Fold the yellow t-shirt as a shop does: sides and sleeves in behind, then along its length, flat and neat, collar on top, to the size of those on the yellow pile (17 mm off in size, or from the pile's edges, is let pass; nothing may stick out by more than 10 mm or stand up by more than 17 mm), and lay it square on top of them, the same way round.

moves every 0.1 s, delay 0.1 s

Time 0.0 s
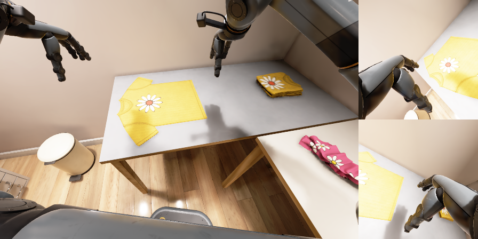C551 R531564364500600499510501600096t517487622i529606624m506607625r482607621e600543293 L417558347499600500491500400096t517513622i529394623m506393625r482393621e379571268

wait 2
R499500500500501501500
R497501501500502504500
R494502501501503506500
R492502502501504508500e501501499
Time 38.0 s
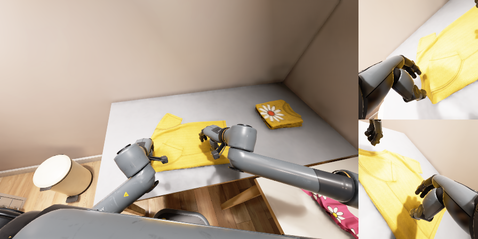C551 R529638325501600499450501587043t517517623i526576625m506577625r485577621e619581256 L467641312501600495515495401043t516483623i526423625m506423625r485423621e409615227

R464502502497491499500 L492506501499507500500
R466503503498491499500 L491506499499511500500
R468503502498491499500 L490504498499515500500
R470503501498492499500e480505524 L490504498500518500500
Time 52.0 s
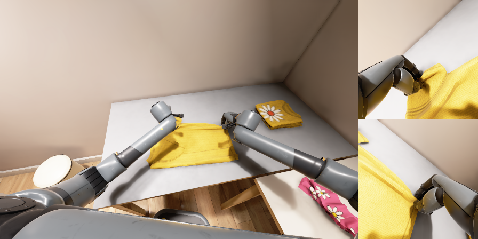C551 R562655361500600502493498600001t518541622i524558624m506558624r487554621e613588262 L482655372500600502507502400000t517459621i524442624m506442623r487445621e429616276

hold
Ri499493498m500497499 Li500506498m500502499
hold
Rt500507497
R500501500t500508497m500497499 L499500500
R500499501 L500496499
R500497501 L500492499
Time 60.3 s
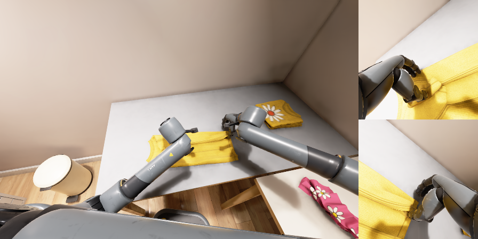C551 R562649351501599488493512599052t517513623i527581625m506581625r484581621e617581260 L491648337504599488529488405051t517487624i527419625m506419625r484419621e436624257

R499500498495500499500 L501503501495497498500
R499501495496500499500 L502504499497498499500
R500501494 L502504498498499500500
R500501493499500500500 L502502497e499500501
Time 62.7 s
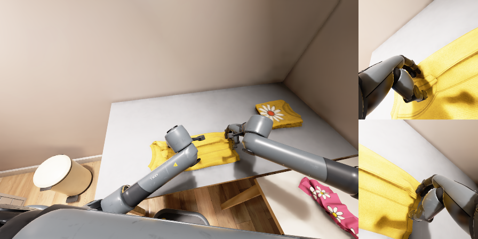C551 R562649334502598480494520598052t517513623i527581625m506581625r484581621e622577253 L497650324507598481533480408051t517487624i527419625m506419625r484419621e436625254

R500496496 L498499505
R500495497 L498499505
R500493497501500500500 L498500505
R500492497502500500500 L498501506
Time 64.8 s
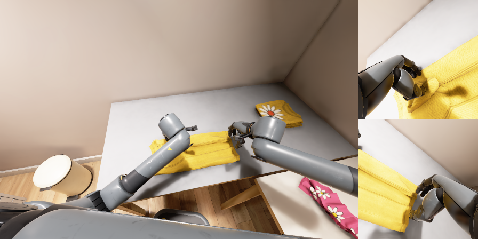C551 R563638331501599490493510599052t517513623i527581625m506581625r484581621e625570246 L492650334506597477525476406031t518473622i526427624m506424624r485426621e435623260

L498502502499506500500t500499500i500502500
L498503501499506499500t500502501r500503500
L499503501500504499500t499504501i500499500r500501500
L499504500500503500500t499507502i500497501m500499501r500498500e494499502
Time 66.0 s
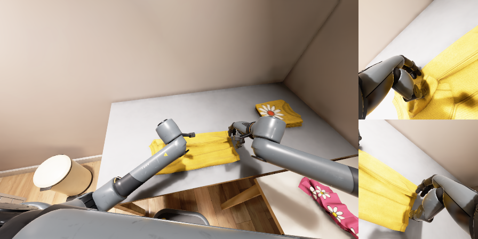C551 R563638331501599490493510599052t517513623i527581625m506581625r484581621e625570246 L491653335502599484514484402039t517481623i526426624m506425624r485425621e429622259

L500503496501500500500t500507500i501488500m500491501r500495500
L500503496501500500500t500504500i501492500m500494501r500498500
L500503497501500500500t500508500i501488500m500490501r500495500
L500504497501500501500t500506500i501492500m500493501r500497500
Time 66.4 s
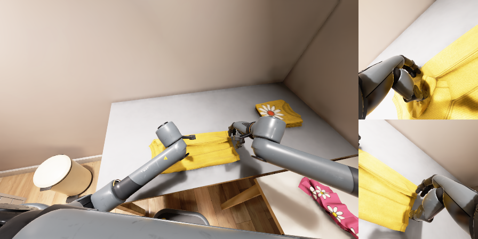C551 R563638331501599490493510599052t517513623i527581625m506581625r484581621e625570246 L492653333503599486514486402052t517487624i527418625m506418624r484420621e429623257

L500504497t500509499i501489499m500490500r499494500
L500504497500500500500t500507499m500491500
L500504497501500500500t500508499i501491499m500489500r499494500
L500504496t500504500i501493499m500490500r500495500
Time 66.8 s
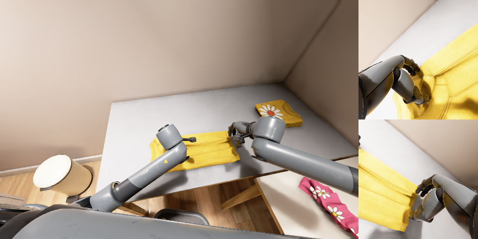C551 R563638331501599490493510599052t517513623i527581625m506581625r484581621e625570246 L492653332502599489514489402068t517495623i528409624m506412624r484415621e428623256

L500503496t500501500i501494499m500490500r500495500
L500503497500500500500t500501501i501495500m500491500r500495500
L500504497i500496500m500492500
L500503497t500502500r500497500
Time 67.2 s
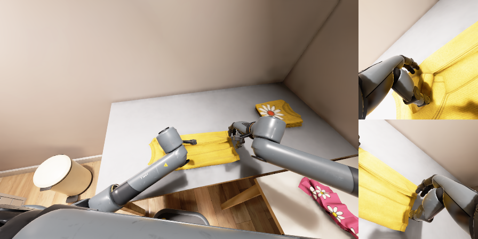C551 R563638331501599490493510599052t517513623i527581625m506581625r484581621e625570246 L492653331502600491514491401080t517499623i528402623m506403624r483408621e427623254

L500503497500500500500t500503500i500498501m500493501r500496500
L500503497t500505500i500497501m500493501r500495500
L500503497t500505500r500496500
L500504497499499500500t500504500i500499500m500494500r500496500
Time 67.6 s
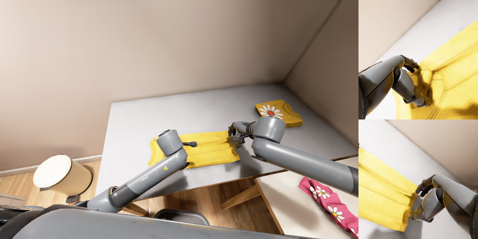C551 R563638331501599490493510599052t517513623i527581625m506581625r484581621e625570246 L492653329501600493514493401089t516503624i529397624m506398624r483403621e427623253

L500504497t500503500i500499500m500495500r500496500
L500504496499500500500t501504499i500497499m500493500r500495500
hold
L499504497499500500500t501504499i500496499m500494500r500496500
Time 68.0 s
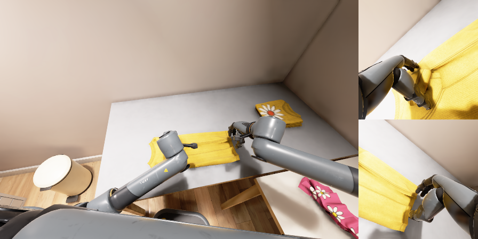C551 R563638331501599490493510599052t517513623i527581625m506581625r484581621e625570246 L492653328501600494514494401096t516508623i529395624m506393624r482398621e426623252

L500504497499500500500t500503499i500499500r500496500
L500503497499500500500
L500503498i500501500m500499500r500499500
Lm500501500
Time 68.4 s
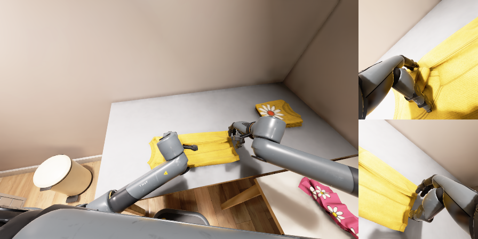C551 R563638331501599490493510599052t517513623i527581625m506581625r484581621e625570246 L493653327501600495514495401096t517512622i529393623m506388624r482393621e426623251

Lm500503500
Lm500504501
Lm500505501
Lm500506502
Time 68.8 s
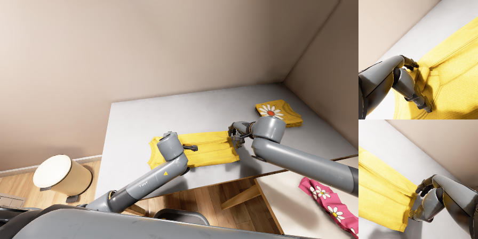C551 R563638331501599490493510599052t517513623i527581625m506581625r484581621e625570246 L493653327501600495514494401096t517512622i529394623m506388623r482393621e426623251

Lm500506502
Lm500507502
Lm500507501
Lm500508501
hold
hold
Lm500505502
Lm500505502
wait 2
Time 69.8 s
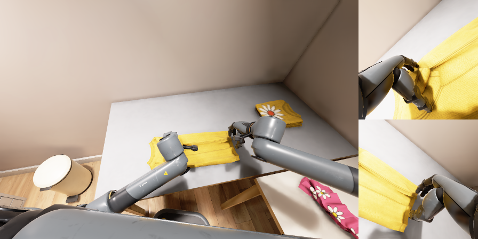C551 R563638331501599490493510599052t517513623i527581625m506581625r484581621e625570246 L493653327501600495514495401096t517513622i529394623m506393624r482393621e426623251

hold
hold
hold
hold
hold
hold
hold
Lm500504501
hold
hold
hold
hold
hold
hold
hold
hold
hold
Lm500503500
hold
hold
hold
hold
hold
Lm500503501
hold
hold
Lm500504502
hold
hold
hold
hold
Lm500503501
hold
hold
hold
hold
hold
hold
Lm500503500
hold
hold
hold
Lm500503501
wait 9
Lm500503502
hold
hold
hold
R500500501500499500500 L499503499
R499500500500494500500 L499498499
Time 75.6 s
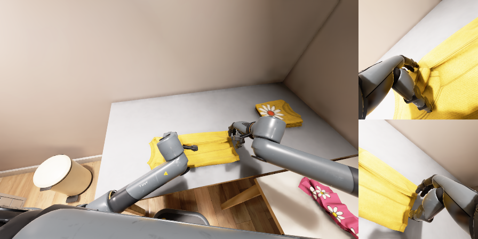C551 R563638331501599490493510599052t517513623i527581625m506581625r484581621e625570246 L493653327501600495514495401096t517513622i529394623m506393625r482393621e426623251

R499500498501490500500 L500493499m500503500
R499500497502487501500 L501489500
R499500497502487501500 L501487500t500498501i500502501m500502499r500502500
R499500497501487500500 L503487501500503500500t500499500i500501500m500499499r500501500
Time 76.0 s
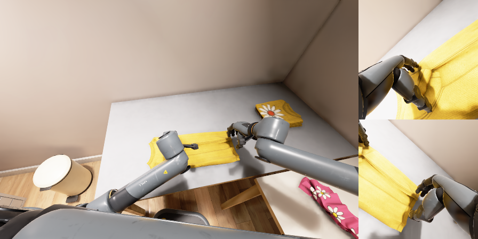C551 R562638330502600492478508597052t517513623i527581625m506581625r484581621e626567245 L493649326501600494514494401096t517513622i529394623m506396625r482393621e427623251

R499501497501486500500 L506487502501506500500t500497501i500503501m500500499r500503500
R499501497501486501500 L510486504502509500500i500502501
R499501497501487501500 L515487505502512500500t500496501i500504501m500503500r500504500e499496516
R499500496501486501500 L517489506501515500500r500503500
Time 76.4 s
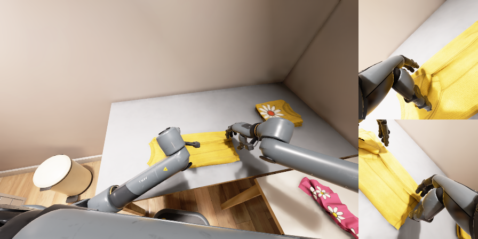C551 R562638329503600494459506591052t517513623i527581625m506581625r484581621e627563244 L496644328501600495504495400096t517510623i529396624m506396624r482396621e427623254

R500501496500485500500 L518491507501515500500t500496500i500504500m500503500
R499501496500485500500 L518493507501515500500t500496501i500501500m500501500r500503500
R499501496501485501500 L518495507501515499500t500492501i500503501m500502500r500505500
R499501496501484501500 L519495508501515499500t499498500i500503500m500504500r500504500
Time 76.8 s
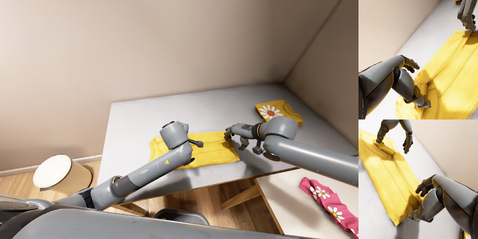C551 R562639327504600496440505579052t517513623i527581625m506581625r484581621e628559244 L504640331499600497481497402088t517505624i528401625m506399624r483400621e428621262

R499501496500483501500t500501500i500499500m500499500r500499500 L521495508501515499500t500496500i500503500m500501500r500504500
R500501496500483501500 L522496508501516499500t500501499i500500499m500502500r500501500
R500501495500484501500 L522497509501516499500t500497500i500504500m500505500r500504500
R499502495500484501500e499494507 L523497509501516499500
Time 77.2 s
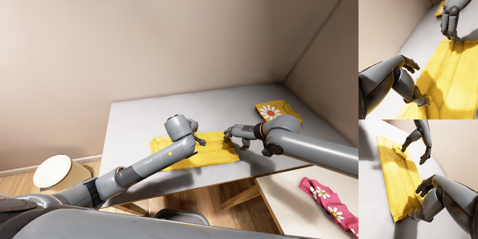C551 R561640325503600498422503562051t517513623i527580625m506580625r484580621e628555245 L513639335499600498458498409082t517501624i528404625m506402624r483404621e429619269

R499502495500483500500t500501500 L523498508501516499500t500496500i499506500m500505500r500504500
R499501496500483500500m500499500 L523498507501516499500t500498500i500501500m500501500r500503500
R499502496500484501500 L523499507500516499500t500494500i500502500m500501500r500504500
R499501496500485501500 L523499507500516499500t500497500i500503500m500505500
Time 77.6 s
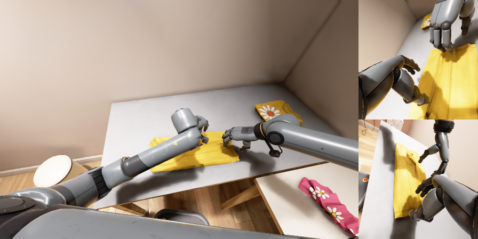C551 R561641323503600499409503541050t517514623i527580625m506580625r484580621e627554248 L523639338500600500438500422073t517498624i528409625m506407624r483409621e432616277

R499501496500486501500r500499500 L524500507501517499500t500497500i500503500m500501500r500505500
R499502497500487501500i500499500 L525501506501517499500m500502500r500502500
R499502497500488501500 L526502507500517499500t500496500i500505500m500505500r500504500
R500502498500489501500 L526502507500516499500m500505500
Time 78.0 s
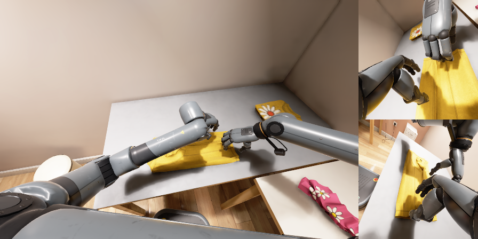C551 R561642322501600500402501522049t517514623i527580625m506579625r484580621e627556250 L534639341500600500420500440067t517494624i527411625m506410624r484413621e437612285

R500503498500490501500 L526503506500516498500t500496500i500505500m500505500r500504500
R500503498500491500500 L524504505501516499500t499500500i500501500m500501500
R500503498500492500500 L523504505501515499500t500496500i500502500m500501500r500503500
R499503499500493501500 L520504505500513499500t500499500i500502500m500502500e514489515
